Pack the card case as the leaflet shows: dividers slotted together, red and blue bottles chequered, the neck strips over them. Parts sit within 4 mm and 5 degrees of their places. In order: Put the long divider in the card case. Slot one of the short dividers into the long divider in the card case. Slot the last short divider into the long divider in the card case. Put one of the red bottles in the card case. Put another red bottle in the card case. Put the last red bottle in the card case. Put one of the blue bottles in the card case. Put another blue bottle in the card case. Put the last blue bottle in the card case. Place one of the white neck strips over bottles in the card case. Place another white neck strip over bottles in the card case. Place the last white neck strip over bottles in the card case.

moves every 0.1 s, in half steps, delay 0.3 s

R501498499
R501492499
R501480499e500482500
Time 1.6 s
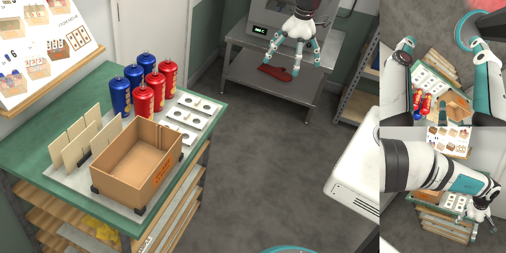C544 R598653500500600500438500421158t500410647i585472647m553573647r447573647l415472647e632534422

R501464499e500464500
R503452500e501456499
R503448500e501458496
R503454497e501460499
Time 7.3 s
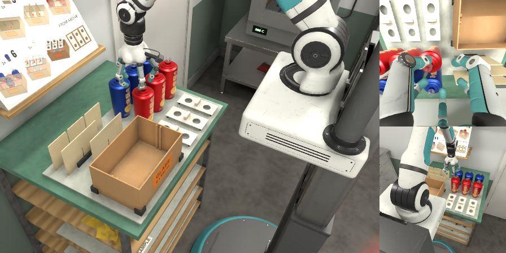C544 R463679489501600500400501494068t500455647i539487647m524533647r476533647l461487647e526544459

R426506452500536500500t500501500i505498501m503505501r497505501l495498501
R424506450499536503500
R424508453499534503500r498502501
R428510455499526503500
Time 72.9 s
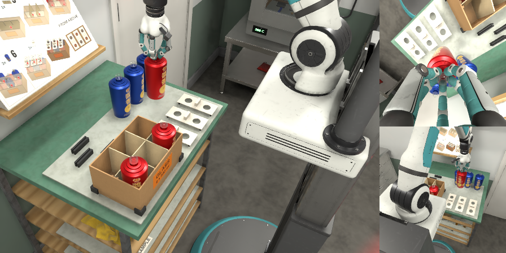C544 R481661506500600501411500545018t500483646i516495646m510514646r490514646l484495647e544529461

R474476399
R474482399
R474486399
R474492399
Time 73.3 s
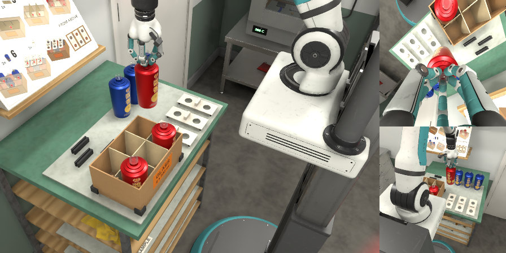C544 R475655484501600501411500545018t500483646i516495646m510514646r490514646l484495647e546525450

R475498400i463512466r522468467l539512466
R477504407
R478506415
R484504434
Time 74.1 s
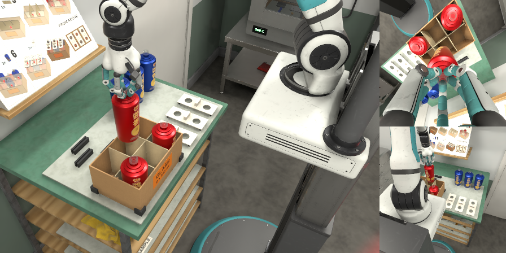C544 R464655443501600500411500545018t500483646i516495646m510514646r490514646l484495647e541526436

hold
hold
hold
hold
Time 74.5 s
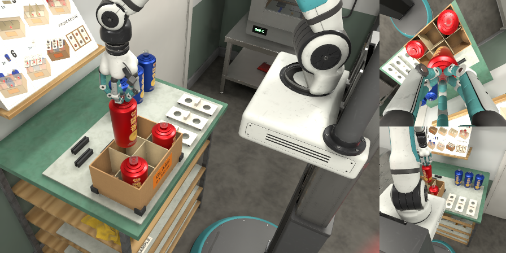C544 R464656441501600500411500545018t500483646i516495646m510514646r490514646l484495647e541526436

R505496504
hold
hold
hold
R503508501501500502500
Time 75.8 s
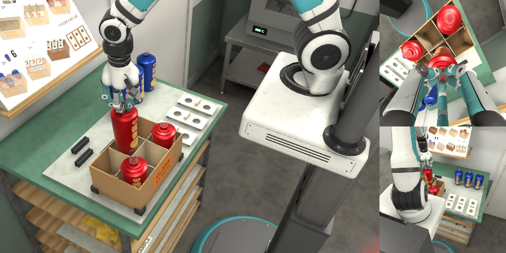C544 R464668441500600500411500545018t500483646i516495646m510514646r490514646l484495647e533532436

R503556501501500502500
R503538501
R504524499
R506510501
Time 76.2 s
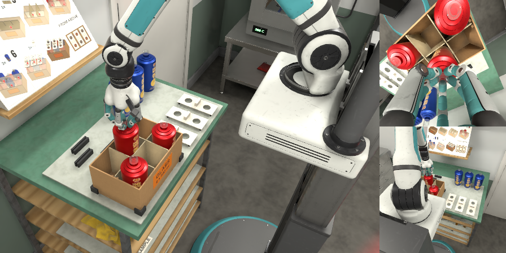C544 R464685442500600501411500545018t500483646i516495646m510514646r490514646l484495647e523541437

R504500502
hold
hold
R503500501t500521486i470511475m482473477r518474477l531511476
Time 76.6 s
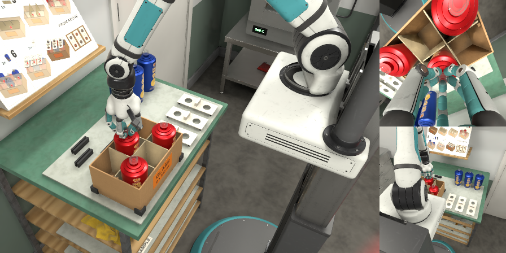C544 R464691442500600501411500545018t500483646i516495646m510514646r490514646l484495647e521543437

Rt500508496i488504494m493490494r507490494l512504494
R503498501t500499500i500500501m500500501r500500501l500500501
Ri501500500m500501500r499500500l499500500
Ri500500499m500500499r500500499
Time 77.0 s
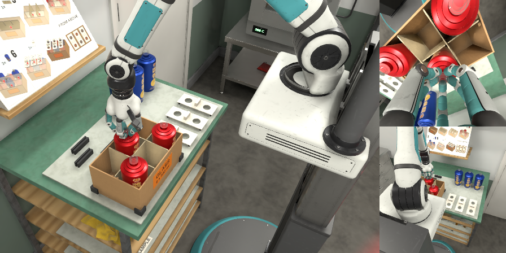C544 R464691442500600501411499545019t500483646i517495646m510514646r490514646l484495647e521543437

Rt500500499i500500499m500500499r500500499l500500499
Rt500498499i502499499m501501499r499501499l498499499
R503496501t500492500i506498499m504505499r496505499l492497499
R503480501t500489500i510496499m507509499r493509499l488495499
R504460502t500488501i511496501m508510500r492510500l488496500
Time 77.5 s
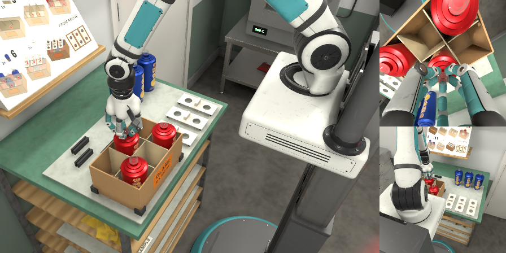C544 R464691442500600501411499545024t500481646i519494646m512517647r488516647l481495647e521543437

R505440507t500493501m505507501r495507501
R502432518
R501442548t500499500
R498460579i501500500
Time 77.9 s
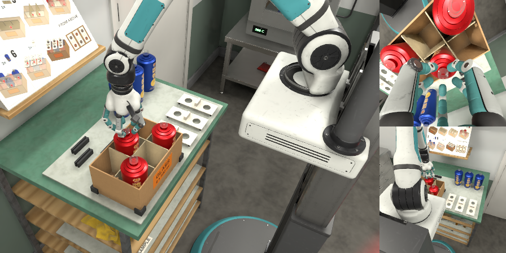C544 R464683442499600501411499545048t500468646i530490646m519526646r481526646l469490646e525539437

R496482597
R497500602
R498508603
R498508603
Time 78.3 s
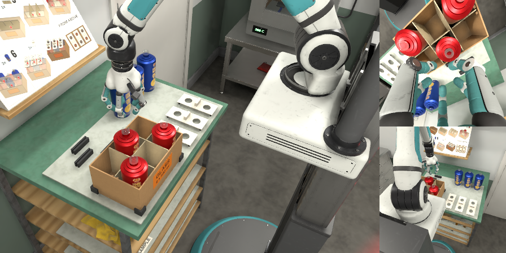C544 R463675457500600501411499545050t500467646i531490647m519527647r481526647l468490647e530535444

R498506603
R498506603
R498506603
R498506603
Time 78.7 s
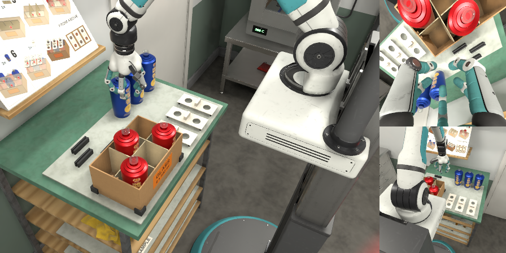C544 R462677480500600500411500545050t500467646i531490647m519527647r481527647l468490647e528540455

R498506603500500500500
R498508603
R498508603
R499508600
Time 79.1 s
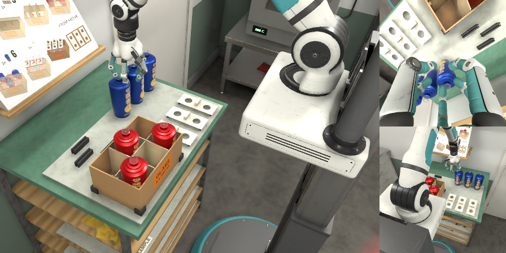C544 R461678503500600500411500545050t500467646i532490647m519527647r481527647l468490647e527547467

R498508593
R499508583
R500506568
R501504550
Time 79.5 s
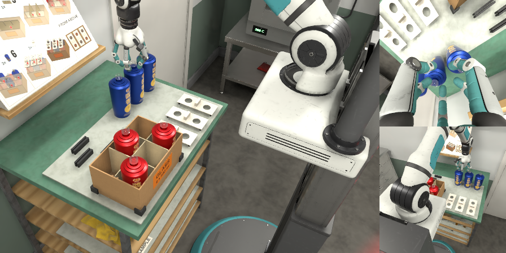C544 R459681525500600500411500545050t500467646i532490647m519527647r481527647l468490647e526557478

R501502526500500500500
hold
hold
hold
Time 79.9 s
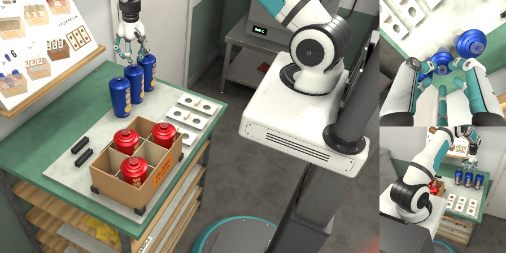C544 R459682537500600500411500545050t500467646i532490647m519527647r481527647l468490647e526564483

hold
hold
R500498500
hold
hold
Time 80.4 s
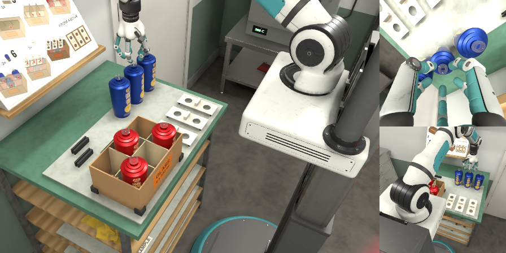C544 R459682537500600500411500545050t500467646i532490647m519527647r481527647l468490647e526564483

R503496498
hold
R502500499t500501500i498501500m499499500r501499500l502500500
R502516499t500504500i495502500m497496500r503496500l505501500
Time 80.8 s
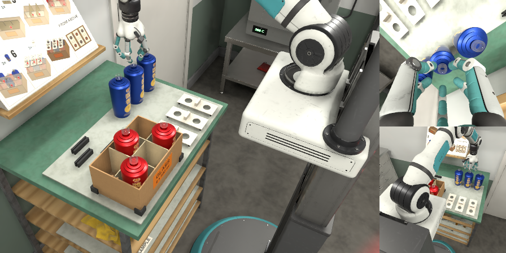C544 R459682537500600500411500545050t500467646i532490647m519527647r481527647l468490647e526564483

R503530498t500504500
R504534499t500504500i495501500m497496500r503496500l505502500
R503532501t500504500i495501500m497496500r503496500l505502500
R503524501t500504500i495502500m497496500r503496500l505502500
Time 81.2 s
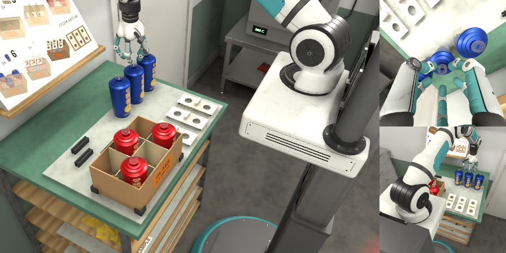C544 R459685537500600500411500545045t500469646i529491647m518525647r482525647l471490647e525566484

R503516498t500504500i495502500m497496500r503496500l505501500
R502506499t500504500i495502500m497496500r503496500l505501500
Rt500504500i495502500m497496500r503496500l505502500
Rt500504500i495502500m497495500r503496500l505502500
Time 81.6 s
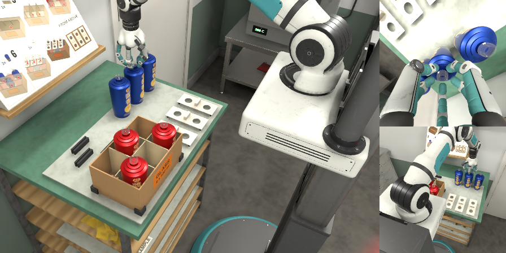C544 R459691537500600500411501545035t500474646i523492647m515520647r485520647l476492647e524570485

Rt500504500i494502500m497495500r503496500l505502500
Rt500504500i494502499m497495499r501499499l501500499
Rt500505500i499500499m499499499r500500499l500500499
Rt500505497i490503495m494492495r506492495l510504495
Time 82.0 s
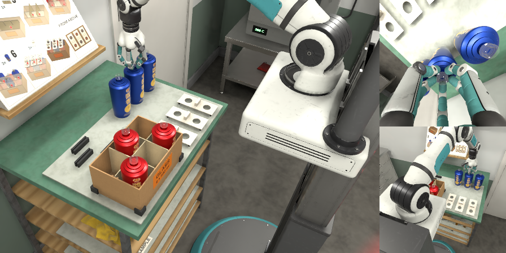C544 R459692537500600500411500545024t500479646i518494647m511516647r488516647l481494647e524570485

R503500501t500515491i476508484m486480485r516478485l526509485
Rt500520486i468510477m481473477r520472477l533511477
Rt500520487i469510476
Rt500521487i468511476m480474477r519473477l532511477
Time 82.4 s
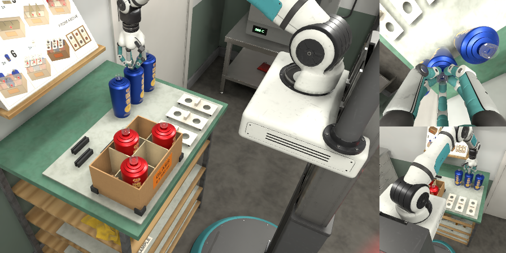C544 R459692537500600500411500545019t500483646i516495647m510513646r490515646l483494647e524570485

Rt500521486i468511475m480474476r519472476l532512476
Ri467511474m480473475l533512475
Rt500522485i467511473r520471474l533512474
R502494499i466512472m479472473r520470473l534512473
R502480499t500523484i465512471l535512472
R503462501t500525483i463512469m477470470r522468470l537513470
R503440501t500527481i461513465m476468466r523466466l539514466
R503420498
R502402499
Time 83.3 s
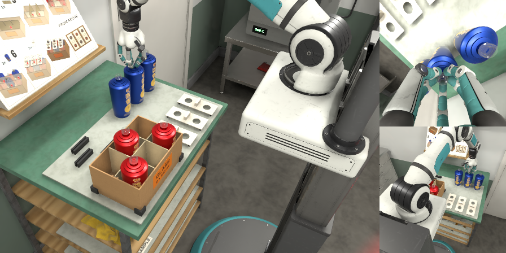C544 R459689537500600500411500545018t500483645i515495646m510513646r490515646l483494647e525568484

R502394499
R504392495
R505392487
R509398467
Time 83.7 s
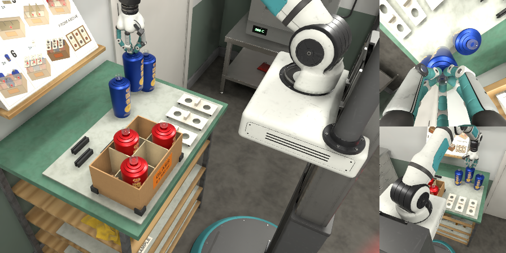C544 R459669537500600500411500545018t500483645i515495646m509513646r490514646l483494646e529556481

R513410448
R520430426
R523452409
R526470400l539515465
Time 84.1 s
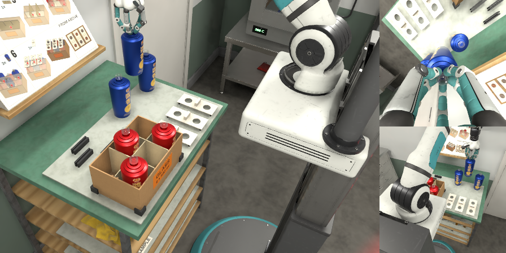C544 R460648530500600500411500545018t500483645i515495646m509513646r490514646l483494646e535543473

R524482397
R525488395
R526490397
R526490397
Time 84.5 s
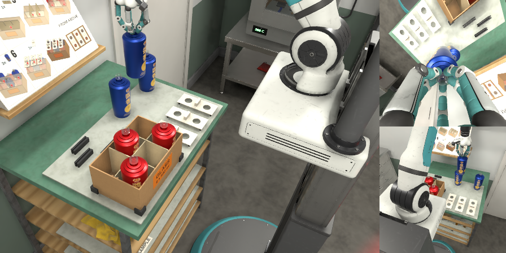C544 R465641508500600500411500545018t500483645i515495646m509513646r490514646l483494646e542530461

R526488397
R526488397
R526488397
R528490399
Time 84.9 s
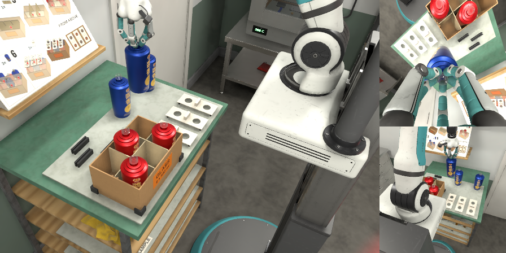C544 R471640485500600501411500545018t500483645i515495646m509513646r490514646l483494646e550523450

R528490399
R526490397i462513466l539516466
R526492400
R525508403
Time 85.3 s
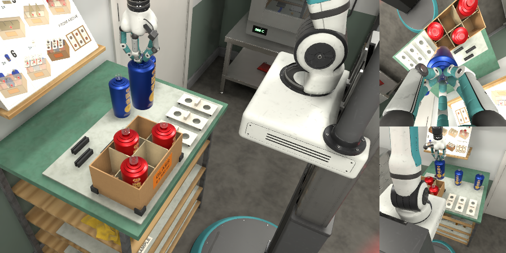C544 R476638462500600501411500545018t500483645i515495646m509513646r490514646l483494646e558518440

R523528409
R519550429
R515562451
R511560470
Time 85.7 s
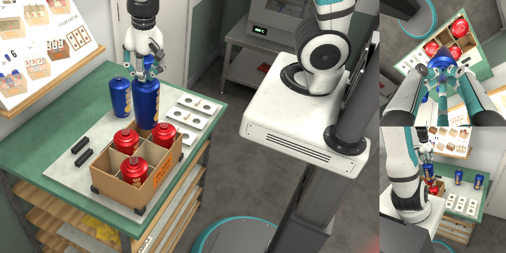C544 R481641440500600501411500545018t500484645i515495646m509513646r490515646l483494646e562516434

R508544483
R505522494
Rl538517465
hold
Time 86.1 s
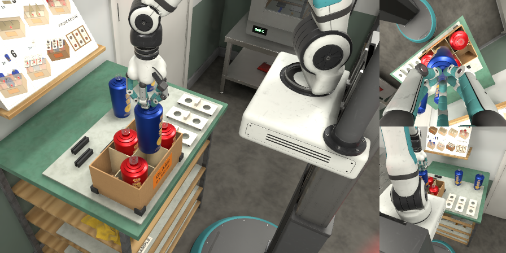C544 R483654432500600500411500545018t500484645i515495646m509513646r490515646l483494647e555519432

R503494501
R503498501
R502510499501500502500
R502522499504500502500
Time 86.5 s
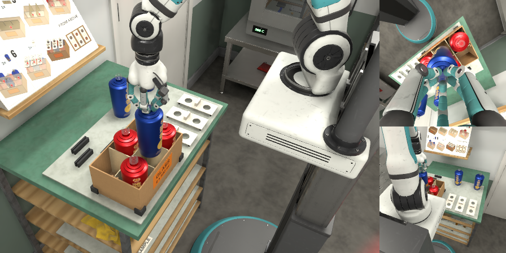C544 R484655432500600500411500545018t500484645i515495646m509513646r490515646l483495646e554519432

R503530501
R504534502
R504548502
R504562502
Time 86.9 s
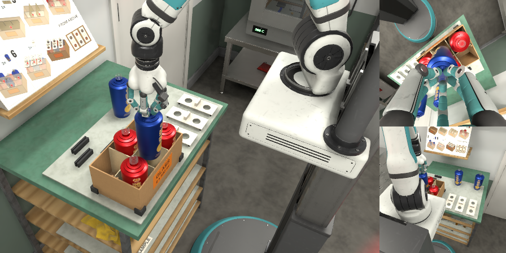C544 R483660431500600502411499545018t500484645i515495646m509513646r490515646l483495646e550521432

R503574501
R503578501
R504570499r522465466
R506556501
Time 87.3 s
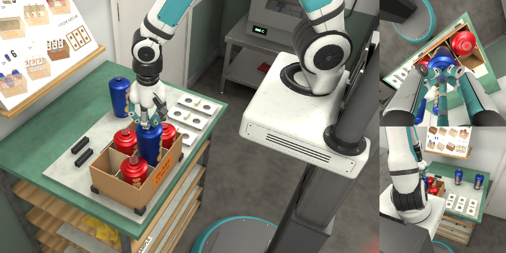C544 R483675431500600502411499545018t500484645i515495646m509513646r490515646l483495646e539527432

R506538501
R504524502
R503510501
R503500501
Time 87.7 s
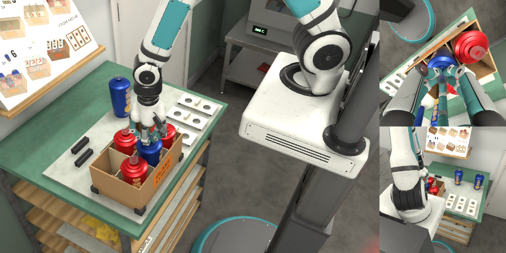C544 R483689431500600502411499545018t500484645i515495646m509513646r490515646l483495646e529535431

hold
hold
hold
hold
R504494502
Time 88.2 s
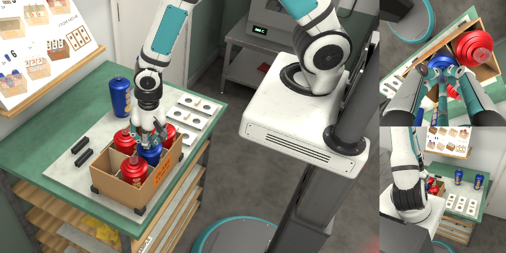C544 R483691431499600502411499545018t500484645i515495646m509513646r490515646l483495646e528536431

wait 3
R501500502t500514492i479508486m486481486r513479486l522510486
R501502502t500499500i499500500m500499500r500499500l501500500
Ri501500500m500501500r500500499l499500500
Rr500500499
Rt500500499i500500499m500500499r500500499l500501499
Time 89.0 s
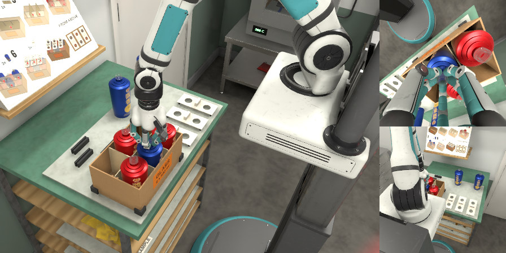C544 R483691431499600502411499545019t500483645i515495647m510514647r489515647l483494647e528536431

Ri500500499m500500499l500500499
Rt500496499i504499499m503504499r497503499l496499499
R504496502t500490500i511496499m506509499r495507499l491498499
R504480502t500486501i514495500m508511500r493510500l488497500
R504462502m507509501r494508501
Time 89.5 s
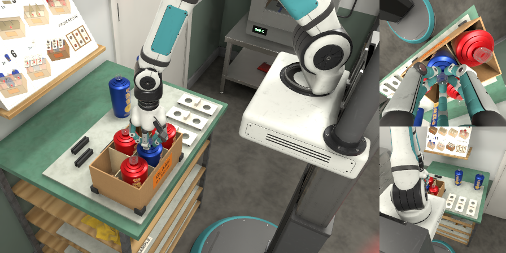C544 R483691431499600502411499545024t500480645i518494646m511516646r488517646l480493647e528536431

R503442505t500495501m504505501
R501432516
R498444547
R494464577
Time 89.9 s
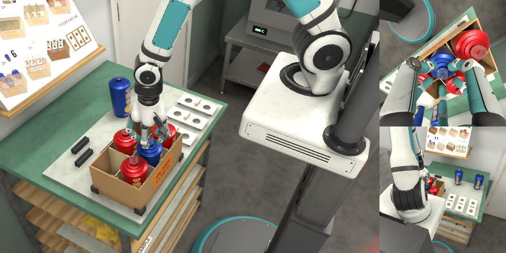C544 R483684432499600502411499545050t500467646i531490646m519526646r481526647l469490647e533531432

R492486595
R491502601
R491508601
R492508602
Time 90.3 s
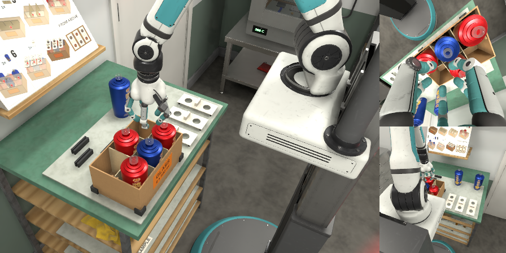C544 R482675447499600501411499545051t500467646i532489646m519527647r481527647l468490647e539528439

R492508602
R492508602
R492508602
R492508602
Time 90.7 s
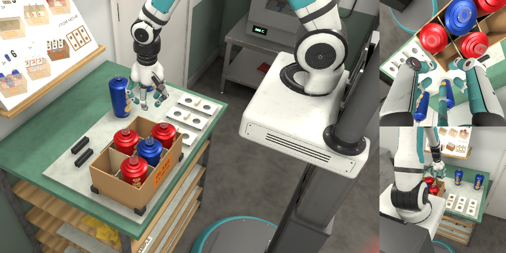C544 R479677469500600501411499545051t500467646i532489646m519527647r481527647l468490647e536532450

R492508602
R492506602500500500500
R494506601
R493506599
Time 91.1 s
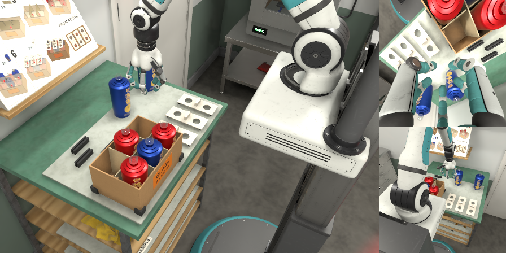C544 R477680492499600501411499545051t500467646i532489646m519527647r481527647l468490647e534537462

R491504601
R492502602
R492502602
R491500601500500500500
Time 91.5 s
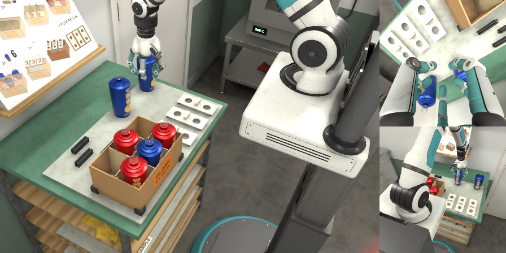C544 R474681515500600500411500545051t500467646i532489646m519527647r481527647l468490647e532545473

R491500601
R491500601
R493500592
R495498581
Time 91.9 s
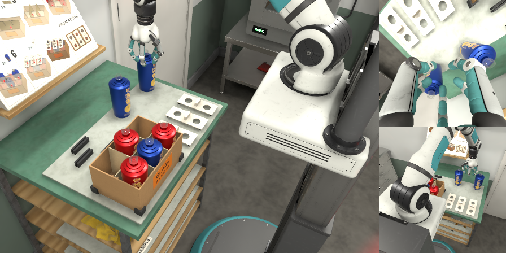C544 R472682538500600500411500545051t500467646i532489646m519527647r481527647l468490647e532556484

R496498566
R497498548
R498498526
hold
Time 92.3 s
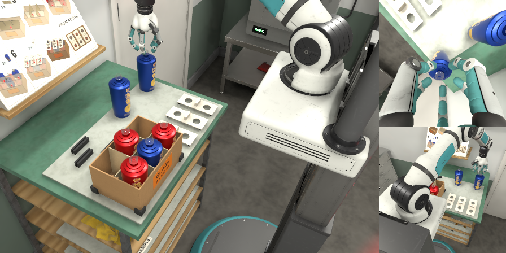C544 R470682556500600500411500545051t500467646i532489646m519527647r481527647l468490647e531568492

hold
hold
hold
hold
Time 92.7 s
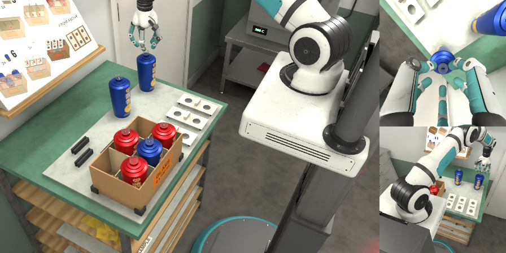C544 R469682559500600500411500545051t500467646i532489646m519527647r481527647l468490647e531571493

R501500497
hold
R502498496
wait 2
R502498499
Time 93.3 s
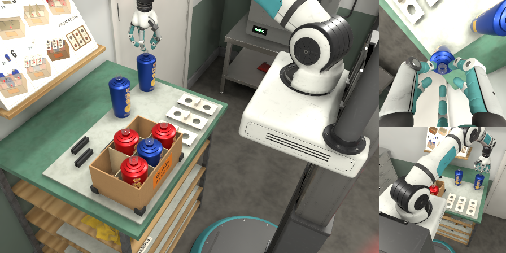C544 R469682559500600500411500545051t500467646i532489646m519527647r481527647l468490647e531571493

R502508499t500503500i497501500m498497500r502497500l503501500
R502522499t500505500i496502500m497496500r503496500l505501500
R502532499t500505500i496502500m497496500r503496500
R502534499t500505500i496502500m497496500r503496500l505501500
